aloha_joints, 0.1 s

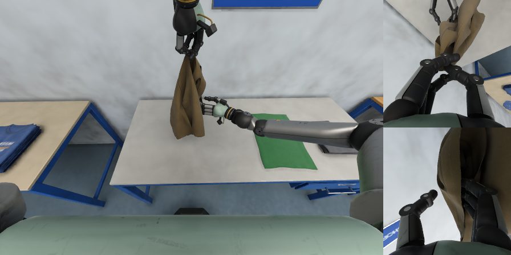R joints 76 50 -113 101 27 -2 -15, 665 -65 1121, 66 75 -9, -75 66 0, 38, tips 0 -29 145, 23 27 147, 0 27 147, -23 27 147. L joints 142 2 -120 74 -70 38 112, 623 6 1383, 34 -2 -94, -62 75 -24, 0, tips 0 2 139, 23 14 139, 0 -10 150, -23 14 139. Torso joints 859. Base. Head 0 52. Camera 131 -2 1578, 61 0 -79, 0 -100 0
[2.470, 0.032, -2.093, 1.289, -1.226, 0.665, 1.958, 0.00, 0.000, 0.002, 0.139, 0.023, 0.014, 0.139, 0.000, -0.010, 0.150, -0.023, 0.014, 0.139, 1.328, 0.868, -1.975, 1.762, 0.471, -0.028, -0.260, 0.30, 0.000, -0.029, 0.145, 0.023, 0.027, 0.147, 0.000, 0.027, 0.147, -0.023, 0.027, 0.147, 0.859, 0.000, 0.000, 0.000, 0.000, 0.906]

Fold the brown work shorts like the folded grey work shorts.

[2.471, 0.033, -2.091, 1.292, -1.226, 0.663, 1.961, 0.00, 0.000, -0.012, 0.130, 0.023, 0.014, 0.139, 0.000, 0.016, 0.137, -0.023, 0.014, 0.139, 1.340, 0.862, -1.996, 1.760, 0.485, -0.032, -0.254, 0.23, 0.000, -0.024, 0.145, 0.023, 0.022, 0.147, 0.000, 0.022, 0.147, -0.023, 0.022, 0.147, 0.860, 0.000, 0.000, 0.000, 0.002, 0.905]
